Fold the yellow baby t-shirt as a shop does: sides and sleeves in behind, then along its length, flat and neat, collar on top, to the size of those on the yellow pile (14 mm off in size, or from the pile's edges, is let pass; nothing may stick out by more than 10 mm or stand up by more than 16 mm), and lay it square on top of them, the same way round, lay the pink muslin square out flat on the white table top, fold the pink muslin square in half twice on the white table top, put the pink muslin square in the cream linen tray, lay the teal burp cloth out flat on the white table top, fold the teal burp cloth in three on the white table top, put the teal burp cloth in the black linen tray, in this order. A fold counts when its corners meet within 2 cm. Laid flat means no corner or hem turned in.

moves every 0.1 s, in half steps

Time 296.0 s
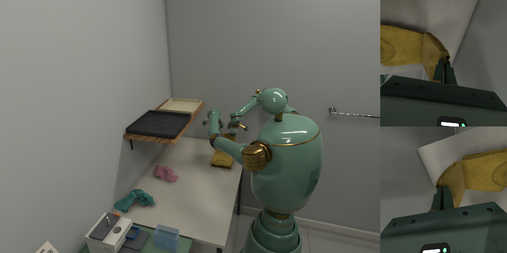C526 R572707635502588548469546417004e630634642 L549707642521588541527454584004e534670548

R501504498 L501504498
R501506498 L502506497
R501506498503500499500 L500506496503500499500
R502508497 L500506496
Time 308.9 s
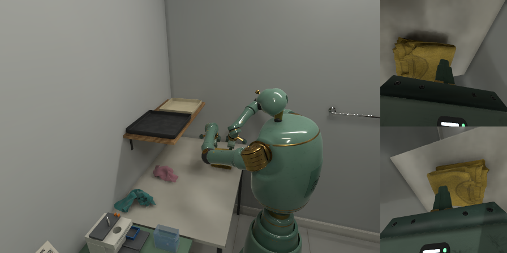C526 R567726618500592538468536412000e618648640 L542726628518590541529456585000e522686534

R511502531 L511502531
R511506531 L509506530
R513510532 L511508531
R511510531 L511510531
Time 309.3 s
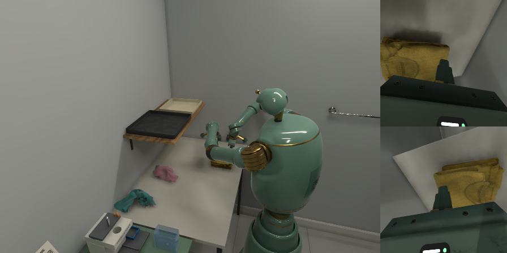C526 R569728626500592538468536412000e623649642 L544728635518589541529456585000e528683540

R510510528 L511510531
R510510525 L509510527
R509512523 L508510522
R506512516 L505510515
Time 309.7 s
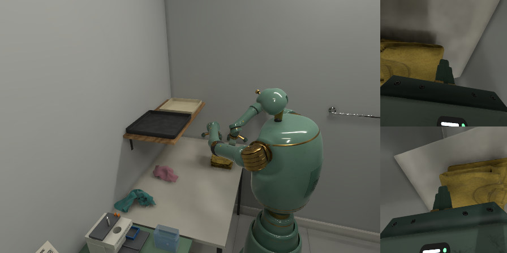C526 R571730631500592538468536412000e627650644 L546730641518589541529455585000e536680546

R503512509 L503512509
R502512504 L504514505
R502514501 L502514501e513500501
R500518500 L500516500
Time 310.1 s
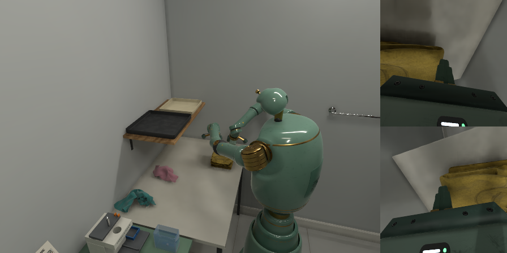C526 R571734632500592538468536412000e628651644 L546734642518589541529455585000e539680548

R501520498 L500518500
R503520499 L501520498
R500518500 L500518500
R500516500 L500518500
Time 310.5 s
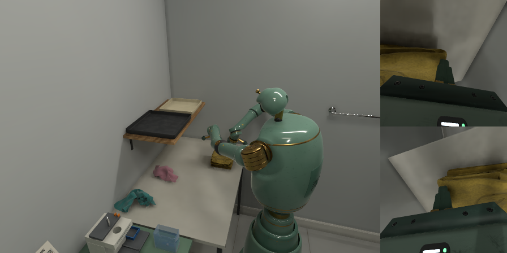C526 R571738632500592538468536412000e627654644 L546738642518589541529455585000e541680548

R501514498 L500516500
R501512498 L501510498
R500508500 L501506498
R498504499 L498504499
